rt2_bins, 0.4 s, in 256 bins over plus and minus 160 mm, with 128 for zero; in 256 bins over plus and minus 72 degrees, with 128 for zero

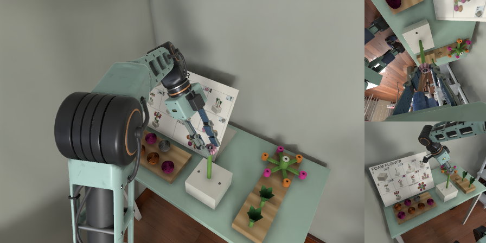R 478 70 254, -5 -53 -85, 100 -9 0, 34. Base. Camera 84 -157 842, 53 43 -73, 58 -81 -6

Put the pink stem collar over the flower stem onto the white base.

0 128 128 95 128 128 128 210 128 128 128
